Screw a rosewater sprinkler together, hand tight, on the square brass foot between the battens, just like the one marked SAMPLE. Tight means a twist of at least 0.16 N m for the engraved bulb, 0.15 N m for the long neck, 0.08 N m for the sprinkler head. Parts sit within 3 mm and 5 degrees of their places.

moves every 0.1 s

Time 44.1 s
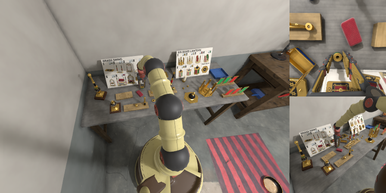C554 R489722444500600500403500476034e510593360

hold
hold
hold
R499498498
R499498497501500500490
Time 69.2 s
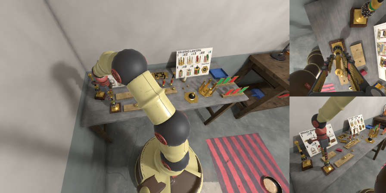C554 R426681379500600500495500600031e488554316

R502498499500445500500
R501498499500444499500
R501499500500444499500
R501499500500445500500
R502498500500445500500
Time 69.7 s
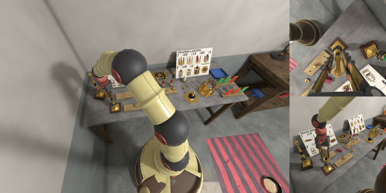C554 R426681379500600500411500546031e488554316

R502498499500445499500
R502498499500444499500
R501498500500444499500
R501498500500445500500
R501498500499445500500
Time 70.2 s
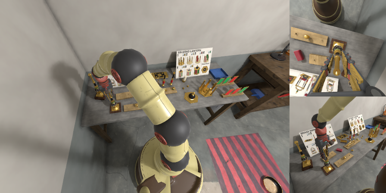C554 R426681379500600500416500446031e488554316

R502498500500445499500
R502498500500445499500
R501499499500444500500
R501499499500444500500
R502498499500445499500
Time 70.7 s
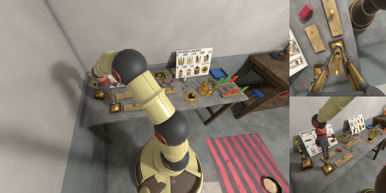C554 R426681379500600500504500400031e488554316

R502498500500447499482
R501498500500459500500
R501498499500474500500
R502498499500488500500
hold
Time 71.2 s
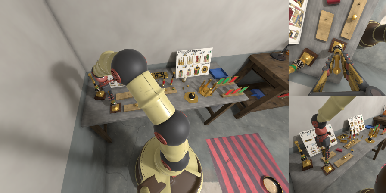C554 R426681379500600500555500417021e488554316

hold
hold
hold
hold
R502498499500523501490
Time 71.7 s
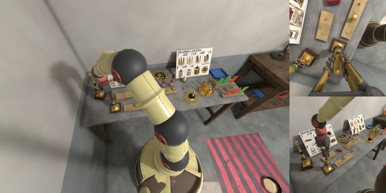C554 R426681379500600500552500414020e488554316

R502498499500546501500
R502499499500555501500
R502499499500555500500
R502499499500555500500
R502499499500556501500
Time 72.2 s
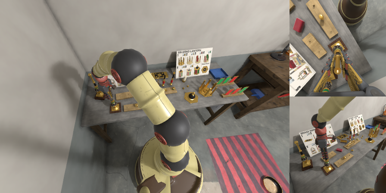C554 R426681379500600500454500411020e488554315

R502499499500556501500
R501499499500555501500
R501499499500555501500
R501499499500556501500
R501499499500556501500
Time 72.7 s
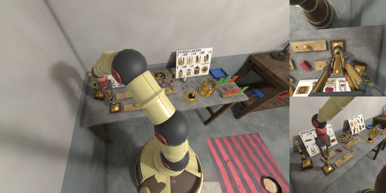C554 R426681379500600500400500496019e487554316

R501499499500555501500
R501499499500555501500
R501499499500556501500
R500499499500556501500
R500499499500555501500
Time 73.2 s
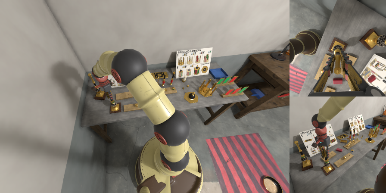C554 R426681379500600500446500584019e487554316

R500499499501555501500
R501499499501556501500
R501499499501556501500
R501499500500553501514
R500499500500540500511
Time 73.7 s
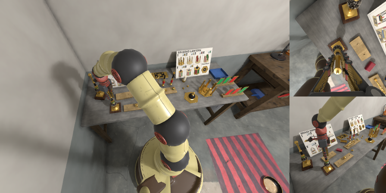C554 R426681379500600499542501591019e487554316

R500498499501526500500
R501498499501513500500
hold
R502498500
hold
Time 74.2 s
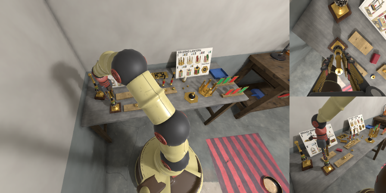C554 R426681379500600500557500582031e488554316

hold
hold
R501498499500478500500
R501498499500456500500
R502498500500448500500
R502499500500448500500
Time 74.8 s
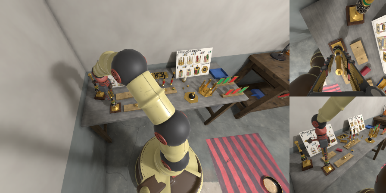C554 R426681379500600500508500600031e488554316

R502499500500448500500
R501498499500447499500
R501498499500447499500
R501498500500448500500
R502498500500448500500
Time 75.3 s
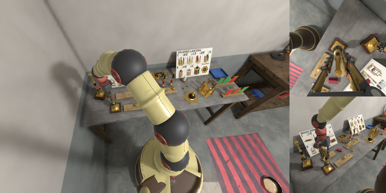C554 R426681379500600500421500562031e488554316

R502498500500447499500
R502498499500447499500
R501498499500448500500
R501498500500448500500
R502499500500448499500
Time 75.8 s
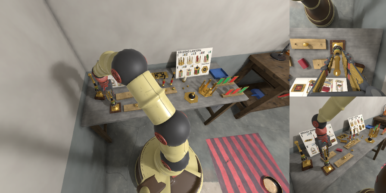C554 R426681379500600500405500468031e488554316

R502499500500448499500
R501498500500447499500
R501498500500447500500
R501498499500448500500
R502498499500448499500
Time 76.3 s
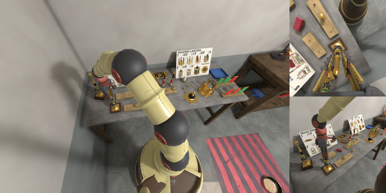C554 R426681379500600500474500403031e488554316

R502498499500447499500
R501499500500447500500
R501498500500448500500
R502498499500448499500
R502498499500448499500
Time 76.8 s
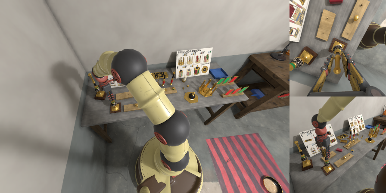C554 R426681379500600500559500419031e488554316

R501499500500448500500
R501498500500450500482
R502498500500461500500
R502498499500474500500
R502498499500487500500
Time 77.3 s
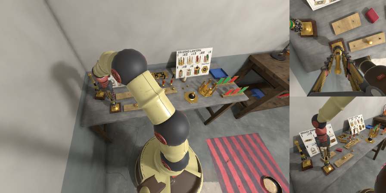C554 R426681379500600500600500495030e488554316

R501498499
hold
hold
hold
hold
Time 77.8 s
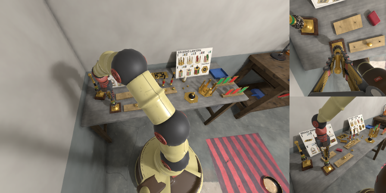C554 R426681379500600500600500498020e487554316

R501498500500522500490
R501498500500543501500
R501499500500550501500
R502499500500551501500
R502499499500551501500
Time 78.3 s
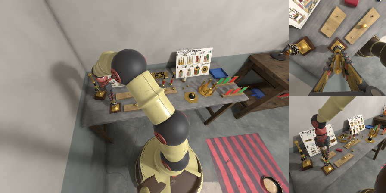C554 R426681379500600500575500434019e487554316

R502499499500551501500
R502499499500551501500
R502499499501551501500
R502499499501551501500
R502499499500551501500
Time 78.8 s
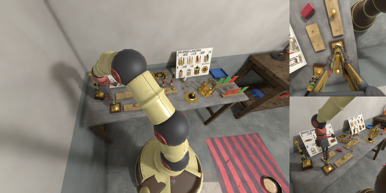C554 R426681379500600500489500401019e487554316

R502499499500551501500
R502499499500551501500
R502499499500551501500
R501499499500551501500
R501499499500551501500
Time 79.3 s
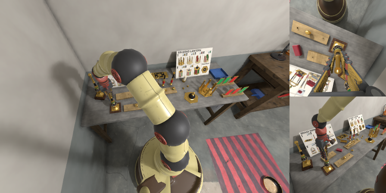C554 R426681379500600500412500452019e487554316

R501499499500551501500
R501499499500552500500
R500499499500552500500
R501499499500551500500
R501499499500551501500
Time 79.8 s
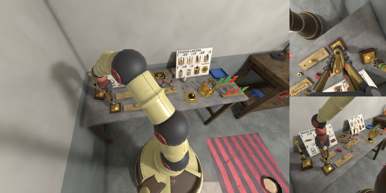C554 R426681379500600500411500545019e487554316

R501499499500551501500
R501499498500550501500
R500499498501545500500
R500499499500539500500
R501499499500531501500
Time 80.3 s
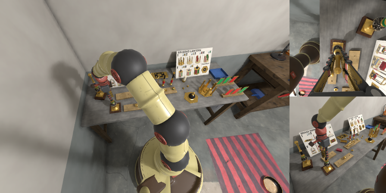C554 R426681379501600500477500597019e487554316

R501499499500523501500
R501499499500516501500
R500499499500511500500
R500499499500506500500
hold
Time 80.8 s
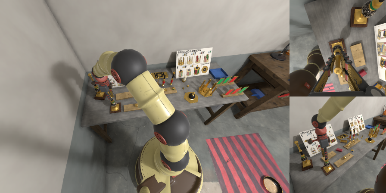C554 R426681379500600500505500600019e487554316

R501499499
hold
R501499499500502500500
R501499499500509501500
R501499499500515501500
R501499499500517500500
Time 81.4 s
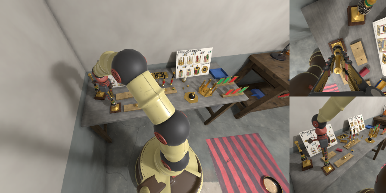C554 R426681379500600500517500599019e487554316

R501499499500515500500
R501499499500509500500
hold
hold
R501499499500500500515
R501499499500500500513
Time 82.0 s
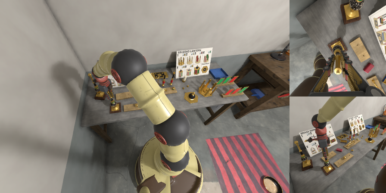C554 R426681379500600500531500595019e487554316

hold
hold
hold
hold
R502496500500499500518
